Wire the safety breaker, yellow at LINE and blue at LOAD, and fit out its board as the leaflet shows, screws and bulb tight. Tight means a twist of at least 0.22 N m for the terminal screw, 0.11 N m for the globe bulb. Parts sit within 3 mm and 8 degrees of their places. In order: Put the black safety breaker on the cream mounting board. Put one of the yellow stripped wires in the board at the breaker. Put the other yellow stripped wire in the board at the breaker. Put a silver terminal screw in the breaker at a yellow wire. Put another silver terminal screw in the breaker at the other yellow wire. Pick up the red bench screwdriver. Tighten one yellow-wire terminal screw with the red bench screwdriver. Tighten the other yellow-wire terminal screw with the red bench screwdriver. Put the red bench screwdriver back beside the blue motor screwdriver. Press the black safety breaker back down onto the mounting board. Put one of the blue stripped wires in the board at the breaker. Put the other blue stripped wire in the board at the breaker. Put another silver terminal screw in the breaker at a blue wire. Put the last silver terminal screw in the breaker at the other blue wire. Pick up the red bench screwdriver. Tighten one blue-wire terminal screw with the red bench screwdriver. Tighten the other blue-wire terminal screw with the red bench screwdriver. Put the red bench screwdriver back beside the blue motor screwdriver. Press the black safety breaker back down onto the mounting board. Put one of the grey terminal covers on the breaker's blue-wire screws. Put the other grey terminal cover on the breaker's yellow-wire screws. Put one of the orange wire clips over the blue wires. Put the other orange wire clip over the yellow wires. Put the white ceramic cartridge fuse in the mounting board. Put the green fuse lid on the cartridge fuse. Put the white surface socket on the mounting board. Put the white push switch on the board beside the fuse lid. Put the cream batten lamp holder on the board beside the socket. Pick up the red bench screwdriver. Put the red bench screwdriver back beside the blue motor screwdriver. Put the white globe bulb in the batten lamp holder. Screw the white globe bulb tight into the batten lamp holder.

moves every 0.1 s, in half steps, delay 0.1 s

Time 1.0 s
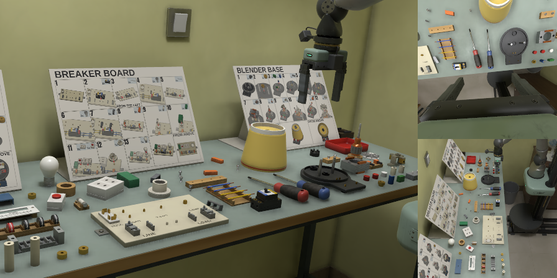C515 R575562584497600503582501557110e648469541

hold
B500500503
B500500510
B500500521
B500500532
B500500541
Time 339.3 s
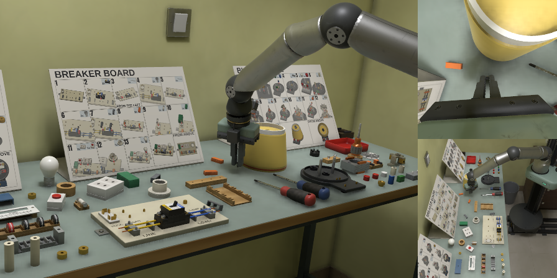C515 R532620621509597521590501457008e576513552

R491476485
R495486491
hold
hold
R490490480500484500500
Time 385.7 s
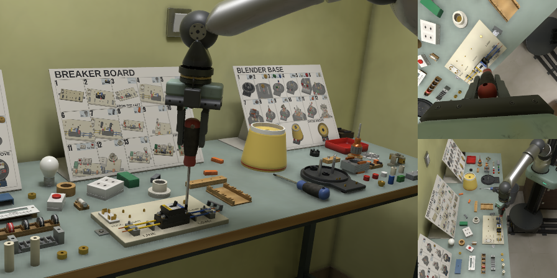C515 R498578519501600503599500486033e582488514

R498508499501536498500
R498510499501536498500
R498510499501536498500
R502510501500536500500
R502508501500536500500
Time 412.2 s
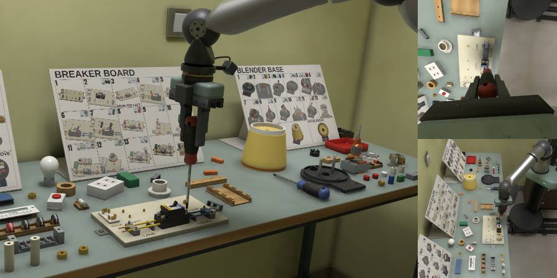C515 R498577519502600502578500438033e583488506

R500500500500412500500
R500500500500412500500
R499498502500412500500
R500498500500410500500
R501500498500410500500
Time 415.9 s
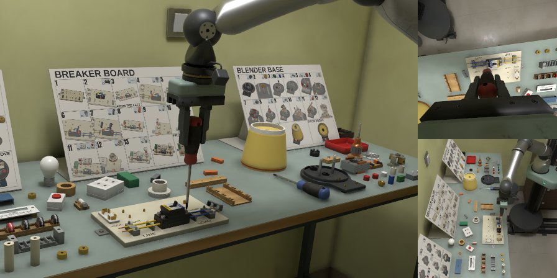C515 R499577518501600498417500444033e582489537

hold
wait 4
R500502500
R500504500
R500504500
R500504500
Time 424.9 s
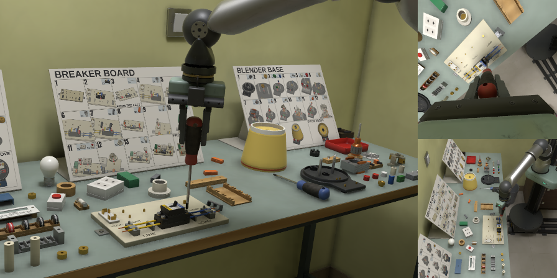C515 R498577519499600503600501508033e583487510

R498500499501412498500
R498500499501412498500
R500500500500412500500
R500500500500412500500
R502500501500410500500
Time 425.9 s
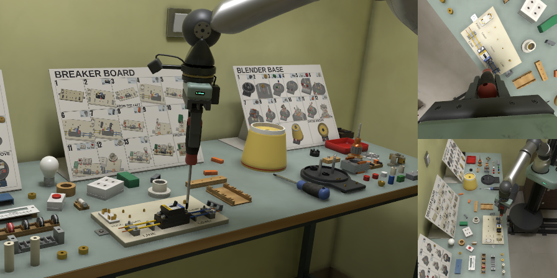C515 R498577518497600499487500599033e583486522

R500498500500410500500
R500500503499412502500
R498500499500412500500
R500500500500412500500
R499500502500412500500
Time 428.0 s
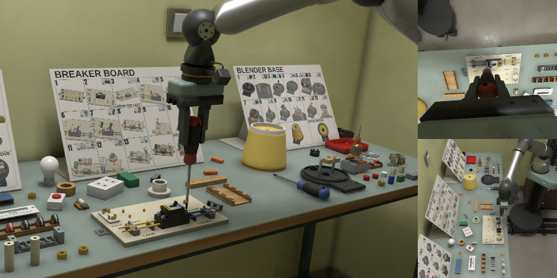C515 R499577518502600498421500438033e582490536

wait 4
R500502500
R498504499
R498504499
R500504500
R500506500
R500506500
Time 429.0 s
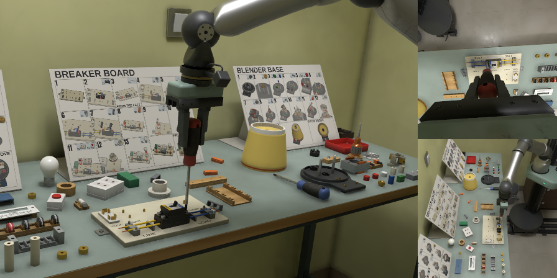C515 R499578518502600498421500438033e582490536

R500506500
hold
hold
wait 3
R500506500
R500508500
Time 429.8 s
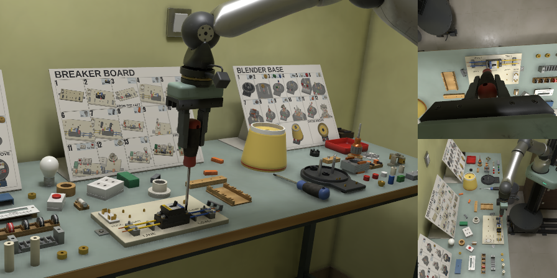C515 R499578518502600498421500438033e582490536

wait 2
R500510500500512500500
R500510500500536500500
R500510500500552500500
R500510500500556500500
R500508500500556500500
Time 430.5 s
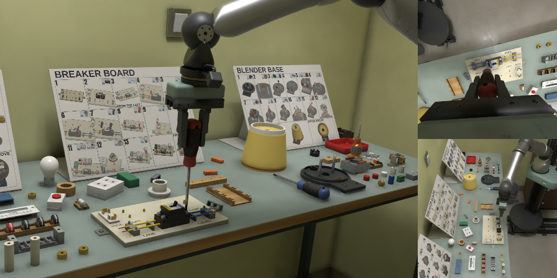C515 R499578518502600497409500458033e582490535

R500508500500558500500
R500510500500558500500
R500510500500558500500
R500508500500558500500
R500508500500558500500
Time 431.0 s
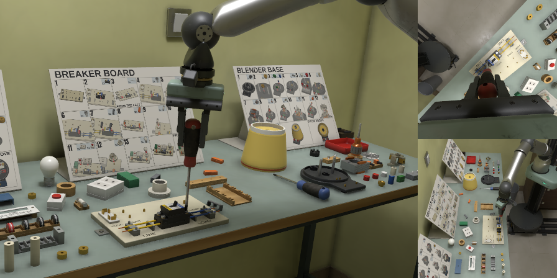C515 R499578518500600497401500511033e582489531

R500510500500556500500
R500510500500556500500
R500510500500558500500
R500508500500558500500
R500510500500558500500
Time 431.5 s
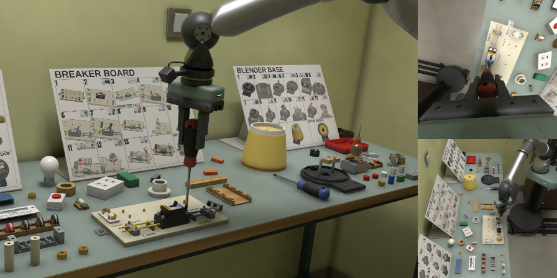C515 R498578517498600497420500560033e582488527

R501508498502558501500
R501508498502558501500
R500510500500558500500
R499510502498558499500
R500508500500556500500
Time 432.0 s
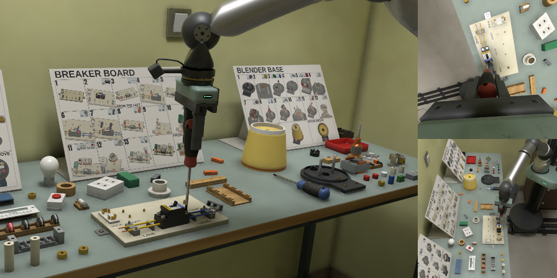C515 R498578517497600499458500591033e582487523

R502510501500556500500
R500510500500558500500
R503508500500558500500
R498510499501558498500
R500510497501558498500
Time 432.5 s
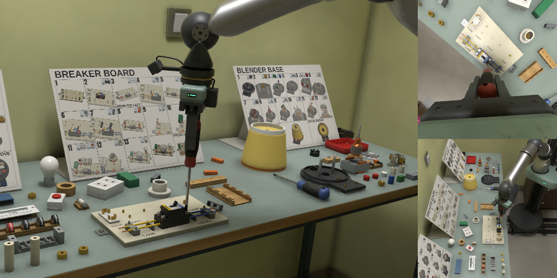C515 R498578518497600500516501599033e582487519

R503510500500558500500
R500510500500558500500
R501508498500558500500
R503510500500556500500
R501510498500556500500
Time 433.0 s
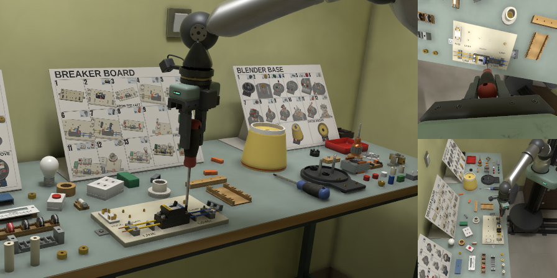C515 R497578518498600502565500576033e582487515

R500510503498558499500
R501510498500558500500
R503510500500558500500
R500508497501558498500
R497510500500558497500
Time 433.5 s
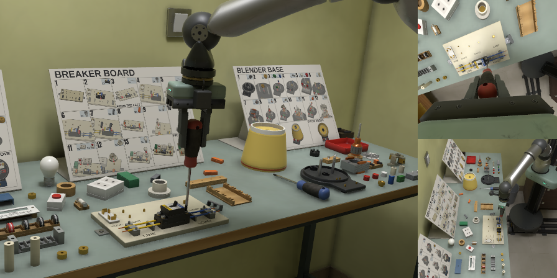C515 R498578518498600503593501537033e582487511

R501510498500558500500
R501510498500558500500
R501510498500558500500
R501510498500556500500
R501510498500556500500
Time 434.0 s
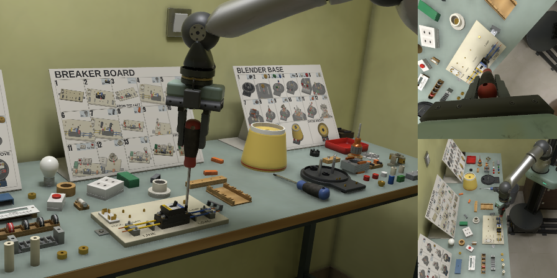C515 R498578519500600503597501477033e582488507

R499510502498558499500
R499510502498558499500
R501510498500558500500
R501510496503558500500
R501504498500542500500
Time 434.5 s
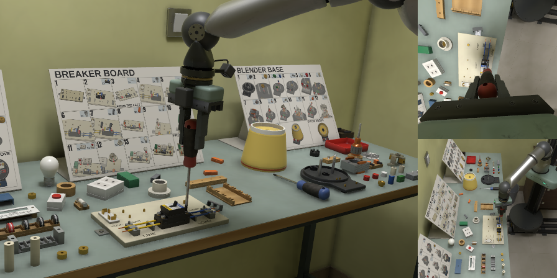C515 R498578519501600502572500431033e582489504

R502498501
R502498501498498499500
R503498500500492500500
R503498500500492500500
R500496500
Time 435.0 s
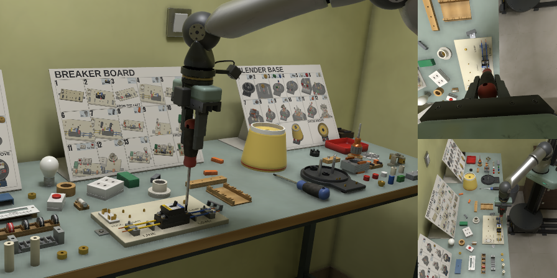C515 R499578519501600502561501421033e583489502

R500494500
R500494500
hold
hold
hold
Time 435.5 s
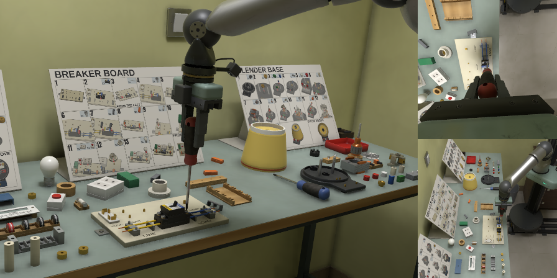C515 R499577519502600502562500422033e583489503

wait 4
R500500500500480500500
R500500500500444500500
R499498502500418500500
R500498500500412500500
R500500500500412500500
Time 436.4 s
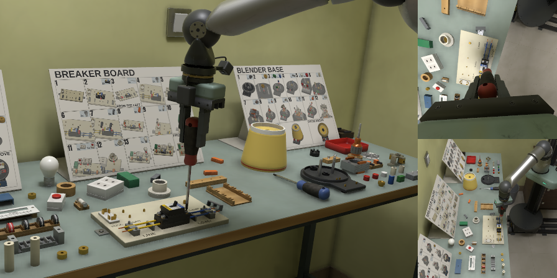C515 R498577519501600503586501450033e583488505

R500500500500412500500
R500500500500412500500
R500498500500412500500
R500498500500410500500
R500500500500410500500
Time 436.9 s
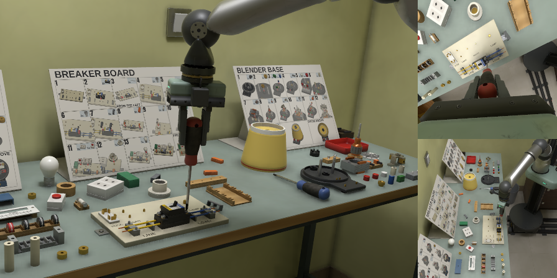C515 R498577518499600503595501531033e583487511

R500500500500412500500
R498500499500412500500
R499500502500412500500
R500500503500412500500
R500498500500410500500
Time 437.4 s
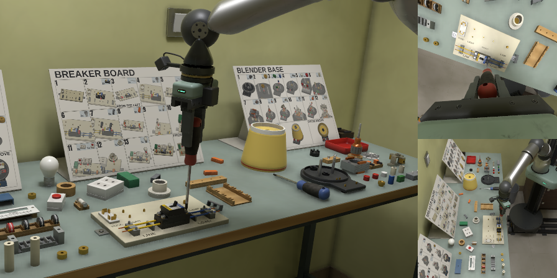C515 R498577518497600501539501592033e582487517

R501500498502410501500
R501500498502412501500
R502498501500412500500
R500500500501410498500
R498500499501410498500
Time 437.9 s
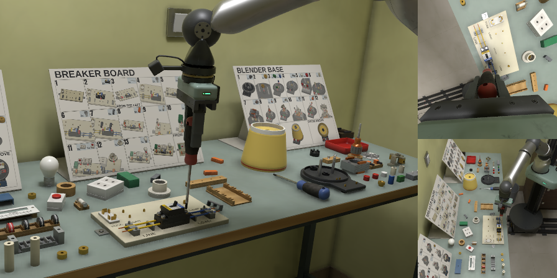C515 R498577517497600499464500593033e583486523

R500500500500412500500
R499500502500412500500
R499498502500412500500
R498500499500412500500
R501500498500410500500
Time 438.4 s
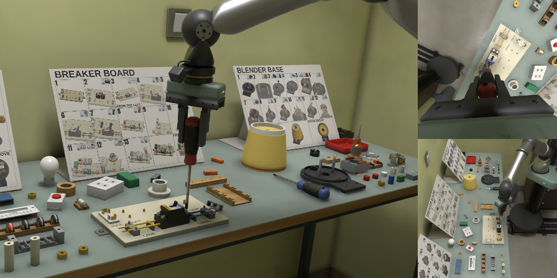C515 R499577517499600498406500534033e582487529

R500500500500410500500
R500500500500412500500
R500500500500412500500
R500500500500432500500
R501500498500468500500
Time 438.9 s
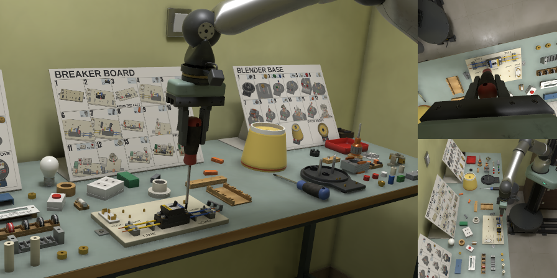C515 R499577518501600498413500451033e582489535

hold
R500498500
R500498500500500500500
R500500500
R500500500
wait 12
R499500502
hold
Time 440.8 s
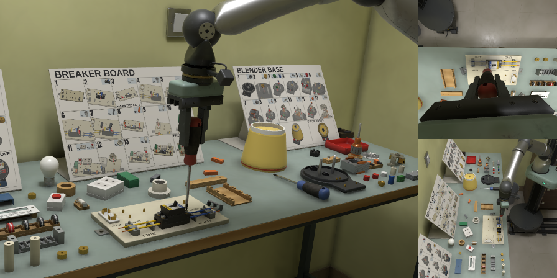C515 R499577518502600498426500433033e582489536

hold
hold
hold
R497498500
hold
R500500500
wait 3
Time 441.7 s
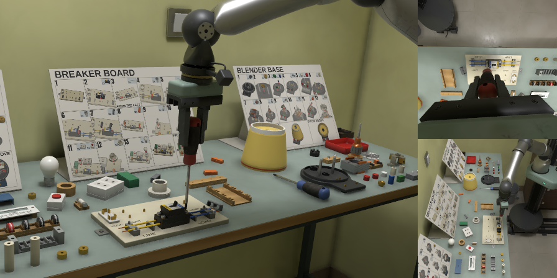C515 R499577518502600498426500433033e582490536

R500502500
R500504500
R500506500
R501506498
R501506498
R500506500
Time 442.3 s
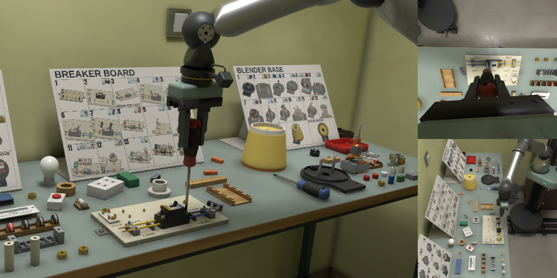C515 R499578518502600498426500433033e582490536

hold
hold
hold
hold
hold
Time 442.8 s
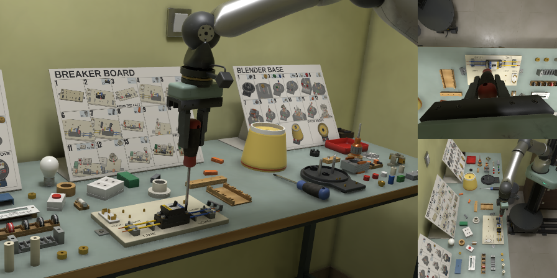C515 R499578518502600498426500433033e582490536

R500504500
R500506500
R500508500
hold
R500510500500504500500
R500510500500524500500
R500510500500544500500
R500510500500554500500
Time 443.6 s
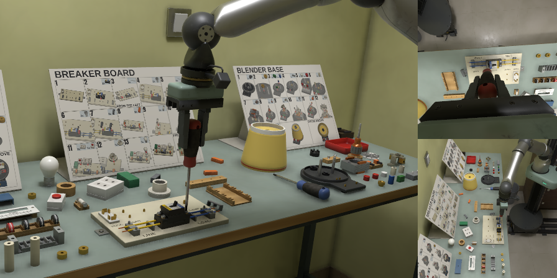C515 R499578518502600498418500442033e582490535

R500508500500558500500
R500510500500558500500
R500508500500558500500
R500508500500558500500
R500510500500558500500
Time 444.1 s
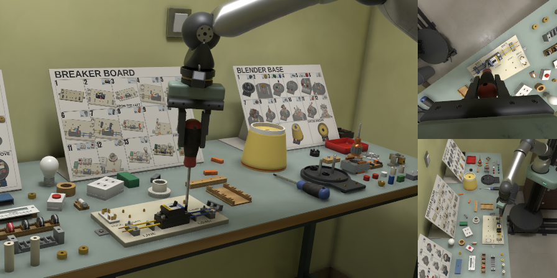C515 R499578518500600497400500492033e582489532

R500510500500558500500
R500510500500558500500
R500508500500558500500
R500510500500558500500
R500510500500558500500
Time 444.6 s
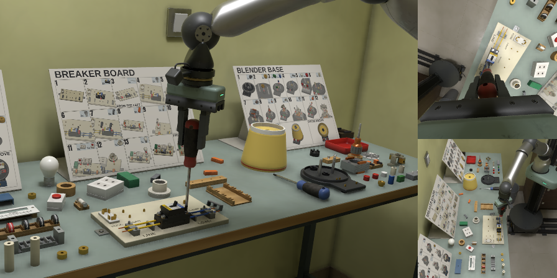C515 R498578517499600497411500545033e582488528

R500508500500558500500
R500508500500556500500
R500510500500558500500
R500508500500558500500
R500508500500558500500
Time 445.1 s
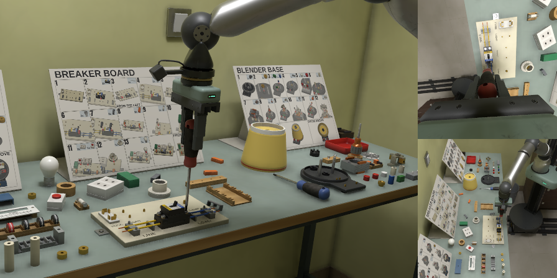C515 R498578517497600498447500585033e582487524

R500508500500558500500
R500510500500556500500
R500510500500556500500
R500508500500558500500
R500508500500558500500
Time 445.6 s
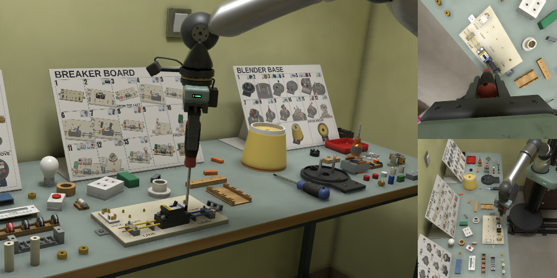C515 R498578518497600499492500600033e582487520

R500510500500558500500
R500510500500558500500
R500508500500558500500
R502508501500558500500
R502510501500558500500
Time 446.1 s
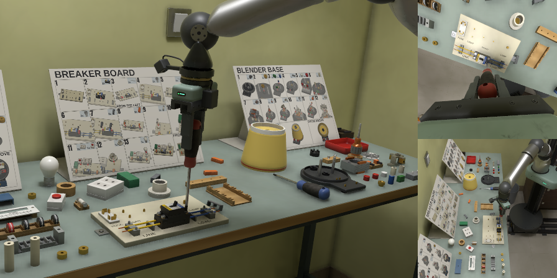C515 R497578518497600501550501586033e582487516

R502510501500558500500
R498510499501558498500
R498508499501558498500
R502510501500558500500
R502510497502558501500
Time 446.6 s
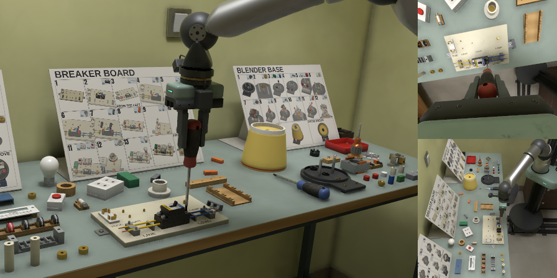C515 R497578518498600502588500548033e582488512

R498510499501558498500
R500510497501558498500
R500510500500556500500
R500500500500490500500
hold
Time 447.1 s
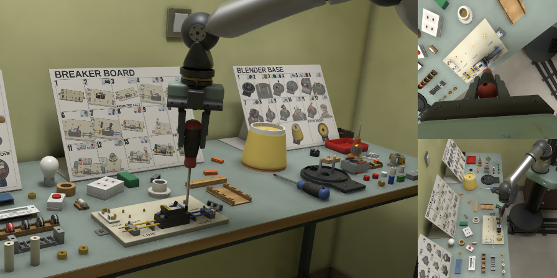C515 R498579518500600503600500505033e582488508

hold
hold
hold
hold
R500496500
R500494500
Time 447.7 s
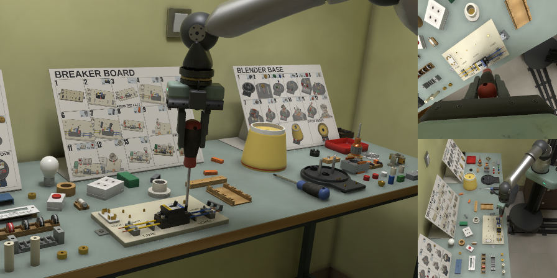C515 R497578518499600503599500517033e582488509

R500492500
R500492500
R500492500
R500494500
R496496505
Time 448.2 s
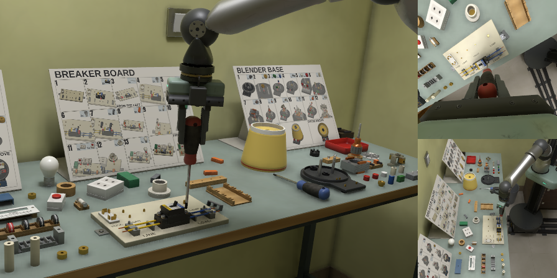C515 R497577518499600503599500517033e582488509

R494500508
R494500511
R493500510
R493500510
R493500510
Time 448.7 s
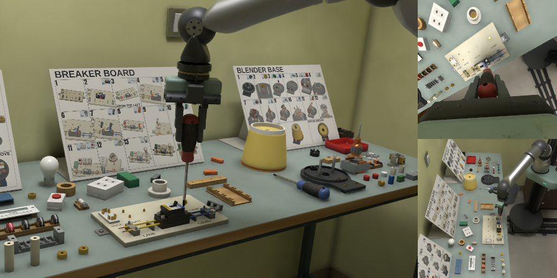C515 R496576521499600503599500517033e581489511

R494498508
hold
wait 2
R500500500
R500502500
R500504500
